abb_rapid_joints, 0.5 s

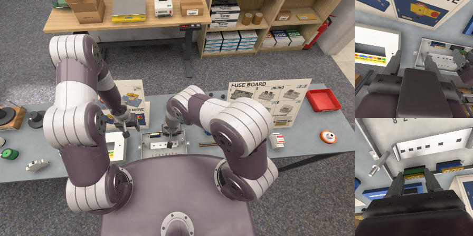R joints -36 32 78 56 -49 8 83, 359 -2 46, 17 0 -98, -2 100 0, 53. L joints 2 43 19 118 -66 0 64, 360 202 141, 0 0 -100, 1 -100 0, 64. Torso joints 852. Base. Camera 6 -4 909, 46 -4 -89, -8 -100 0
T_ROB_R: MoveAbsJ [-35.6,32.4,77.8,56.4,-48.7,7.5,82.6], vmax, fine, tool0;
T_ROB_R: g_MoveTo 52.9;
T_ROB_L: MoveAbsJ [2.4,42.9,19.2,117.9,-65.8,0.1,63.8], vmax, fine, tool0;
T_ROB_L: g_MoveTo 63.9;
Set_torso [852.5];
Set_base [0.0,0.0,0.0];

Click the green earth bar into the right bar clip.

T_ROB_R: MoveAbsJ [-35.8,31.2,82.8,50.8,-50.8,8.5,85.3], vmax, fine, tool0;
T_ROB_R: g_MoveTo 42.9;
T_ROB_L: MoveAbsJ [2.3,42.8,19.4,117.8,-65.8,0.1,63.8], vmax, fine, tool0;
Set_base [-0.1,0.1,0.0];
